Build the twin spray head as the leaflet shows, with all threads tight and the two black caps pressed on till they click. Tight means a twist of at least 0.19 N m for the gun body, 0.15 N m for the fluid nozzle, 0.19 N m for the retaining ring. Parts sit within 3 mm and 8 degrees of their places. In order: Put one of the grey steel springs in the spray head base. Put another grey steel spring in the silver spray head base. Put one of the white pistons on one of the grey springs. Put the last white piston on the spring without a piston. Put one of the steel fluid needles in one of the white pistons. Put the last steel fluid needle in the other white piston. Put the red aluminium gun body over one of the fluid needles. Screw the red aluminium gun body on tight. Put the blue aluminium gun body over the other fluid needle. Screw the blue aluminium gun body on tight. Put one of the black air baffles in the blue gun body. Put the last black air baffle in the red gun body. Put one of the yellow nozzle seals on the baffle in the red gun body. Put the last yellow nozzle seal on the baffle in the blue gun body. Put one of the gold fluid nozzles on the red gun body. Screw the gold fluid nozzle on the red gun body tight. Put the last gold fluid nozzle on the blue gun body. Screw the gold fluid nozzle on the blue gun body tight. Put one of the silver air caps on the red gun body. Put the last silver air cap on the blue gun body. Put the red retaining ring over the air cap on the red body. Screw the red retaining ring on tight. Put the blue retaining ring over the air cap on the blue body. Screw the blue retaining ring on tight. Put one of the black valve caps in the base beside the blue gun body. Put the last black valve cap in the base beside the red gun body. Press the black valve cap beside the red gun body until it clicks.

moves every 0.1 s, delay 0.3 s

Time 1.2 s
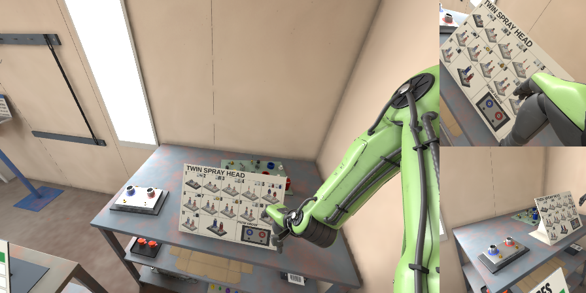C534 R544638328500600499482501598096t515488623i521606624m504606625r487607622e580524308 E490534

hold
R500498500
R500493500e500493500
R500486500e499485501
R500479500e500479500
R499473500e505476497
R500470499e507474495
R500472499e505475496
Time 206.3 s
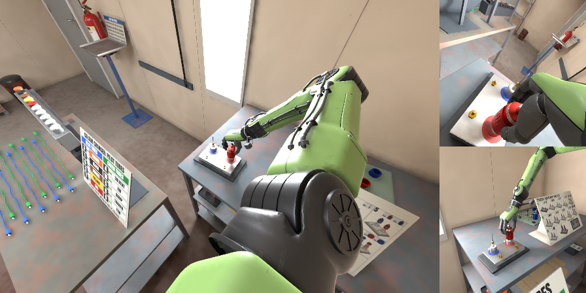C550 R516663380500600499417501555037t515520624i524572625m506572625r490543556e570557338 E448550

hold
R499503500e500504500
R499506500e500507500
R500506500e500507500
hold
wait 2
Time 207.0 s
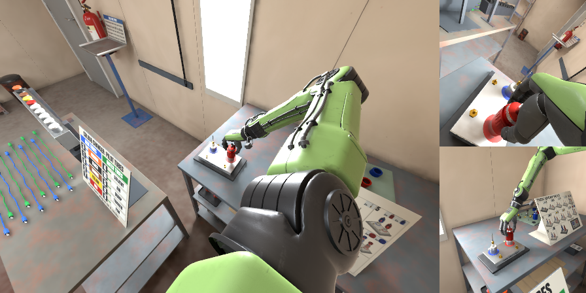C550 R516663380500600499417500555037t515520624i524572625m506572625r490543556e571558338 E448550

hold
hold
R500503500
R500505500
hold
R501504500
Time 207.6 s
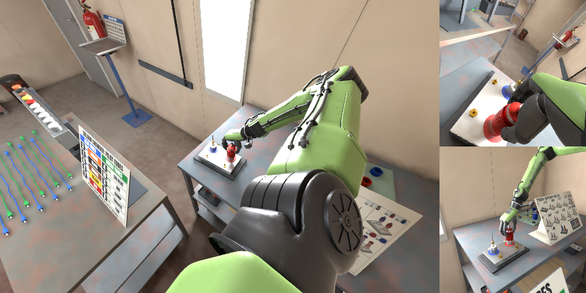C550 R515663380500600500417500555037t515520624i524572625m506572625r490543556e570558338 E448550

hold
hold
R501504500500506500500
R500505500499512500500
R500505500499514500500
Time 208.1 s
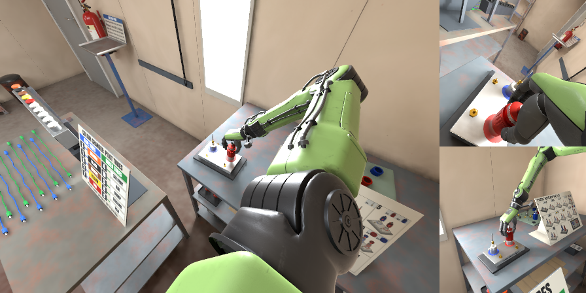C550 R515663381500600500417500555037t515520624i524571625m506571625r490543556e570557339 E448550

R501504500500515500500
R501503500500515500500
R501502499500515500500i498495499m500496499
R501502499500515500500
R501501500499515500500
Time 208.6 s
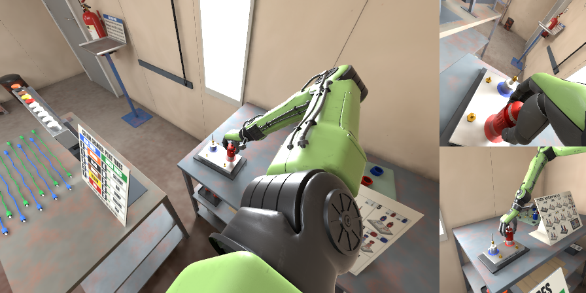C550 R515663381500600499430500571036t513519624i524571625m506571625r490543556e570557339 E448550

R501501500499515500500
R501501499500515500500
R501501499500515500500
R501502499500514500500
hold
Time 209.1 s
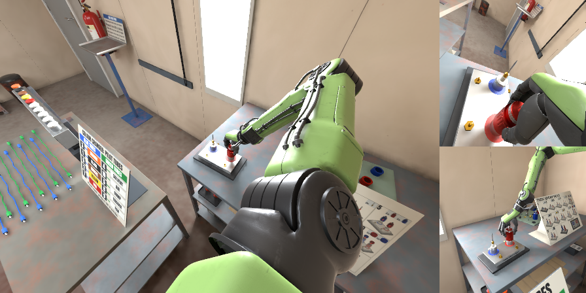C550 R515663380500600499448501586037t513520624i523571625m506572625r490543556e566555341 E448550

R500502500500503500500
hold
hold
Rt503511498i499495499m500495499
Rt501504500i500498500m500498500
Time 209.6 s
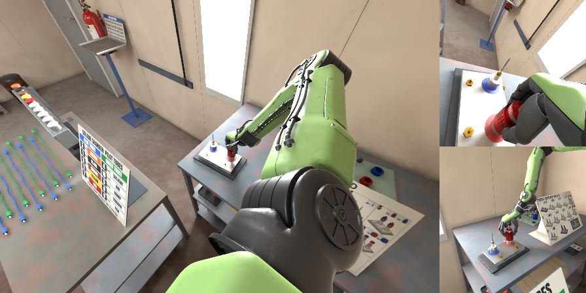C550 R516663380499600500464500593037t513520624i523572625m506572625r490543556e560552344 E448550

Rt500499500i500501500m500501500
Rt500498500i500503500m500502500
Rt500497500i500504500m500504500
Rt500496500i500504500m500505500
Rt501494500i500507500m500507500r500498504
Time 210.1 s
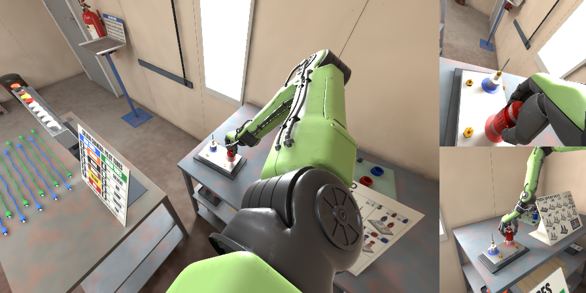C550 R516663380499600499464500593040t513518624i523573625m506573625r490543556e560552344 E448550

Rr500497506
Rt502497500r500498508
Rt501499500
R500500500500499500500t501500500r500500504
R500499499500493500500
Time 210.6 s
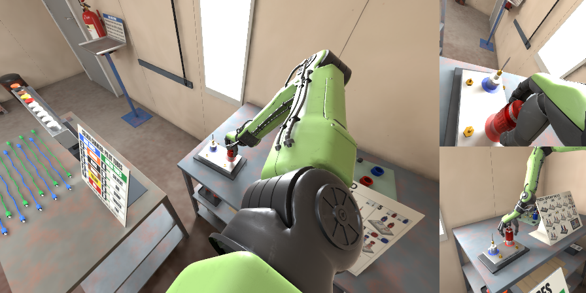C550 R516663380499600499464500593054t514512624i523581625m506581625r490540560e560552344 E448550

R500499500500486500500
R500500500500482500500
R500501500500482500500
R500501500500482500500
R500501500500482500500
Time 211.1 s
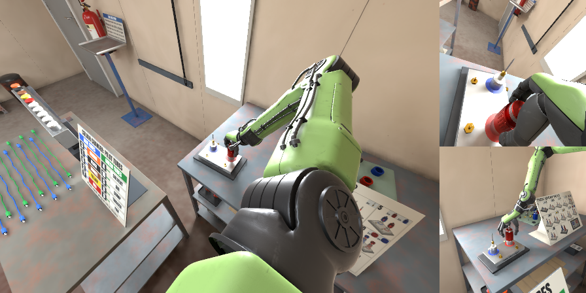C550 R516663380500600499453501588055t515512624i523581625m506582625r490540566e565554341 E448550

R500500499500481500500
R500499499500482500500
R500498500500482501500
R500497500500483501500
R500497500500489500500
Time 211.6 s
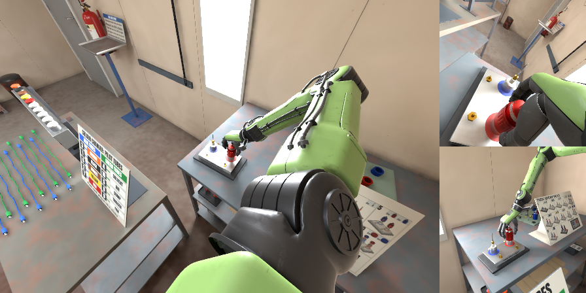C550 R516664380500600499426501567055t515512624i523581625m506582625r490540566e570558338 E448550

hold
hold
hold
Rt500505500i500495500m500495500
hold
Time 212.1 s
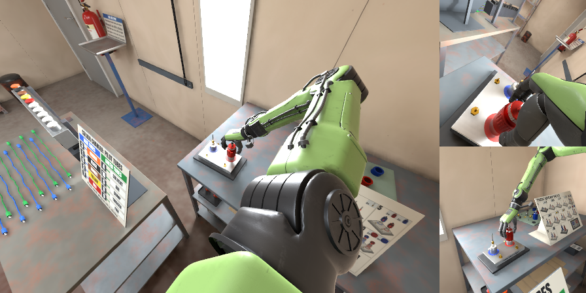C550 R516663380500600499414501552055t515512624i523581625m506582625r490540566e570557338 E448550

Rt500505500i500495500m500495500
Rt500504500i500496500m500495500
Rt500504500i500496500m500496500
Rt500504500i500496500m500496500
Rt500499500i500496500m500501500
Rt500504500i500499500m500498500
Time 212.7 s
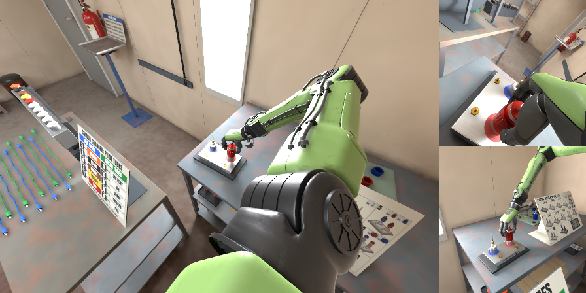C550 R516663380500600499415501552043t515517624i523575625m506575625r490540566e570557338 E448550

Rt501510498i500497499m500496498r500501498
Rt501516497i499495499m500493498r500500497
Rt501514497i499494499r500500497
Rt501514498i499492499m500493499r500500497
R499501500500503500500r500500497
R499502500500509500500r500500497
R500503499500514500500t502515497i500494499r500501497
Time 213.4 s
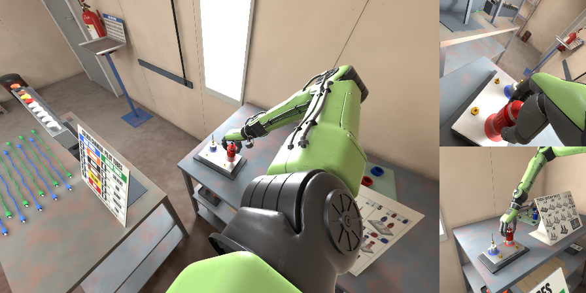C550 R516663380500600499415501552038t515520624i523573625m506573625r490540562e570557338 E448550

R500503499500516500500
R500503500500516500500
R500502500500515500500i499495499r500501498
R501502500500515500500
R501501500499516500500
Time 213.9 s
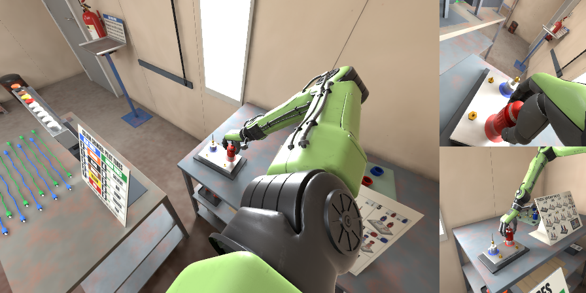C550 R515663380500600499426500567037t514519624i524571625m506572625r490541558e570558338 E448550

R501501500499516500500t504515497r500501499
R501500500500516500500
R501500500500516499500
R501501500500516499500
R500501500500512500500
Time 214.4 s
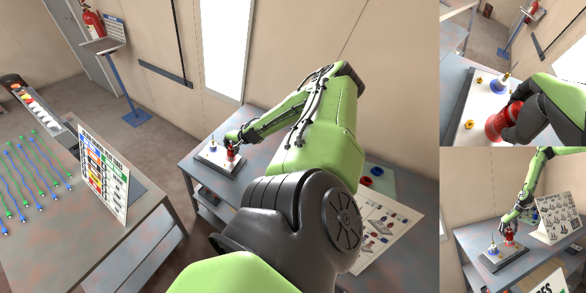C550 R515663380499600499447500585037t514519624i524572625m506572625r490543556e568556340 E448550

R500501500500506500500
Rt501508499i500497500m500497499
Rt501500500i500501500m500499500
Rt500498500i500502500m500501500
Rt500497500i500503500m500503500
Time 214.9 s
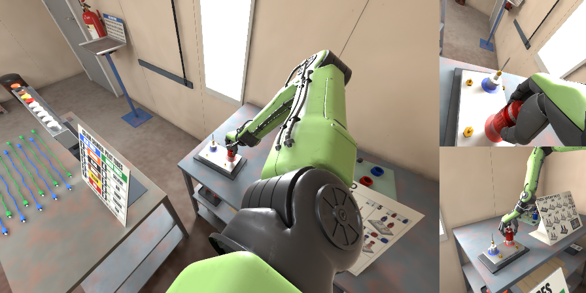C550 R516663380499600499464500593038t515520624i524572625m506572625r490543556e560552344 E448550

Rt500497500i500504500m500504500
Rt500494500i500507500m500508500r500499502
Rt500495500r500499505
Rt500497500r500499505
Rr500499506
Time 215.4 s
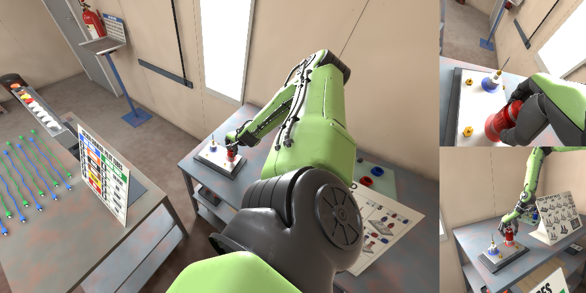C550 R516663380500600499464501593046t515516624i524577625m506576625r490543556e560552344 E448550

Rr500499505
R500500500500496500500r500499504
R500499500500489500500
R500500499500484500500
R501501499500482501500r500500501
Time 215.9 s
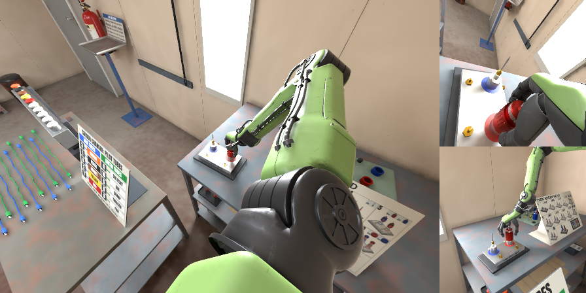C550 R516663380500600499464501593055t515512624i524581625m506582625r490541564e560552344 E448550

R500502500500482501500
R499501500500482500500
R499500500500481500500
R499499500500481500500
R500498500500482500500
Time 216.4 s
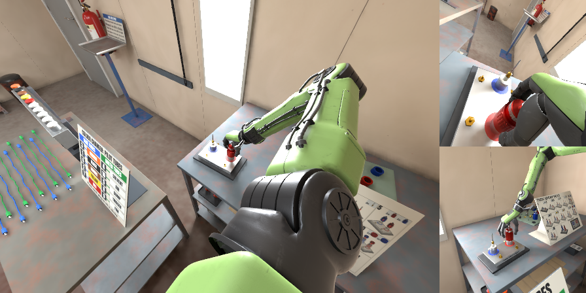C550 R516664380500600499441501581055t515512624i524581625m506582625r490540566e569557339 E448550

R501497500500482500500
R500497500500486500500
R500498500500493500500
hold
hold
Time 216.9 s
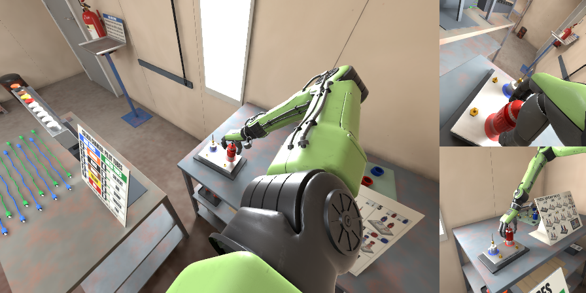C550 R516663380500600499416501555055t515512624i524581625m506582625r490540566e570558338 E448550

Rt500505500i500496500m500496500
Ri500495500m500495500
Rt500505500i500495500m500495500
Rt500504500i500495500m500495500
Rt500504500i500495500m500495500
Rt500504500i500495500m500495500
